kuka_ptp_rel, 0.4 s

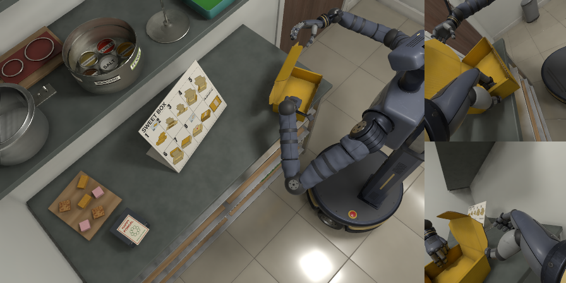R joints 36 44 -27 93 125 -47 -10, 563 -134 982, -14 92 -36, 84 30 45, 58, tips 15 10 124, 21 83 125, 4 83 125, -13 83 122, -27 85 109. L joints 33 52 -30 125 83 -80 -27, 406 161 860, 5 0 -100, -18 98 -1, 5, tips 15 -37 125, 22 -57 126, 2 -57 124, -10 -39 57, -21 -37 55. Torso joints 599. Base. Camera 43 1029 2392, 34 -31 -89, -79 -61 -9

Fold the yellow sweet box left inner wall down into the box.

R: PTP_REL {A1 12.41, A2 -1.48, A3 -11.44, A4 -9.50, A5 -4.00, A6 -5.36, A7 16.08}
R: GRIP(57.5)
L: GRIP(0.0)
